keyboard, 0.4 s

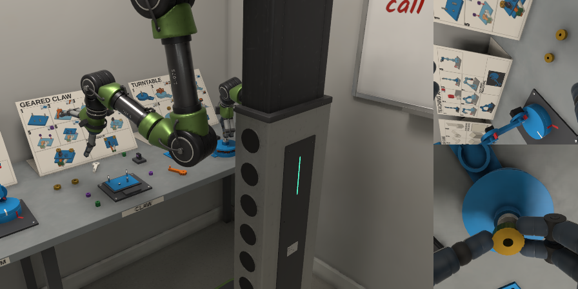R 34 616 1532, 0 100 0, 26 0 -97, 19, tips 0 -18 129, 12 17 130, -12 18 131. L -464 460 1177, -68 56 47, 46 83 -32, 126, tips 0 75 145, 12 -74 147, -12 -74 147. Base. Camera 692, 0 39 92, 100 1 0

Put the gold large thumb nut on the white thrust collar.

R> a1 f2 x14
